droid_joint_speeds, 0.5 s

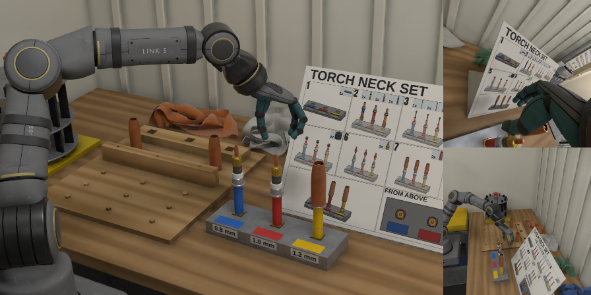R joints -38 36 -84 91 35 49 2, 503 -225 197, 0 0 -100, 64 -77 0, 39, tips 12 14 105, 18 64 106, 3 66 106. Torso joints 470. Base. Camera -610 -789 792, 76 47 -45, 51 -86 -5

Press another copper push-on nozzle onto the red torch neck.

[-0.22, 0.37, 0.12, -0.24, 0.02, 0.12, 0.57, 0.54, 0.001, 0.002, 0.000, 0.000, 0.000, 0.000, -0.001, -0.003, 0.000, 0.000, 0.000, 0.000, 0.000]
